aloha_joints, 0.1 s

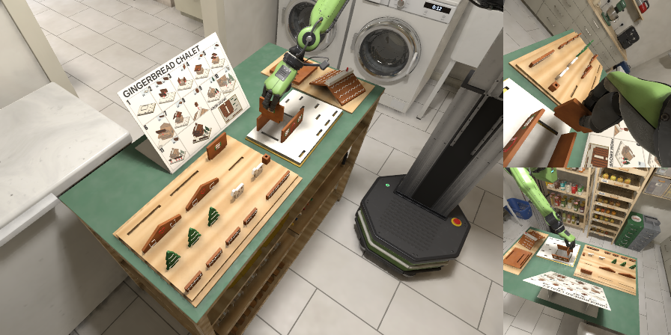R joints -54 118 80 -3 107, 521 -571 163, 6 -27 -96, 100 5 5, 2, tips 15 37 124, 24 53 126, 5 54 125, -10 43 55. Torso joints 790. Base. Camera 1173 -122 836, -48 -40 -78, -63 78 -1
[-0.949, 2.058, 1.404, -0.048, 1.859, 0.02, 0.015, 0.037, 0.124, 0.024, 0.053, 0.126, 0.005, 0.054, 0.125, -0.010, 0.043, 0.055, 0.790, 0.000, 0.000, 0.000]

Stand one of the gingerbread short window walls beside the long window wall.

[-0.944, 2.055, 1.404, -0.046, 1.855, 0.00, 0.018, 0.059, 0.115, 0.020, 0.040, 0.121, 0.005, 0.046, 0.121, -0.010, 0.043, 0.055, 0.786, 0.000, 0.000, 0.000]
